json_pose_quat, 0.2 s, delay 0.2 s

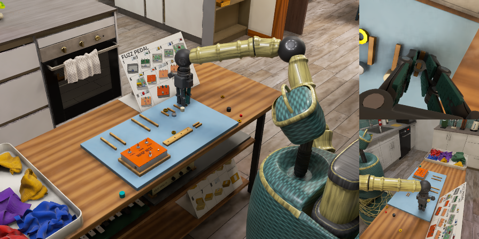R 802 -161 43, 0 0 -100, 4 -100 0, 19. Base. Camera -418 999 1080, 60 -56 -57, -68 -73 0
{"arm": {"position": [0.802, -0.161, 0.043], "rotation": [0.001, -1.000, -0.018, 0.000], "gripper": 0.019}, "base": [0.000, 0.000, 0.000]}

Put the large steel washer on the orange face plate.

{"arm": {"position": [0.794, -0.147, 0.070], "gripper": 0.013}}
